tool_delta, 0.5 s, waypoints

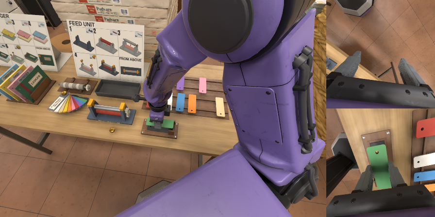R -19 547 299, 0 100 0, 14 0 99, 39. L -516 364 26, 0 100 0, -89 0 -45, 94. Base. Head -27 56. Camera 617, 0 83 56, 100 0 0

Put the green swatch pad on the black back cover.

R500499508500500500495 L500500500 B500500500
